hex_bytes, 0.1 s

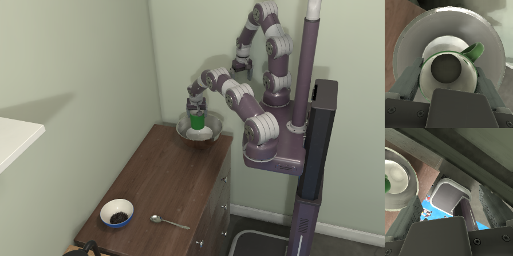R 207 1006 1785, -4 100 8, 92 0 40, 94. L -33 1146 1683, 0 93 38, 100 0 -1, 80. Camera 1349, -3 59 81, 100 5 0

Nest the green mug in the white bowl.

8008008008008008000007988088F47FB8077FF421
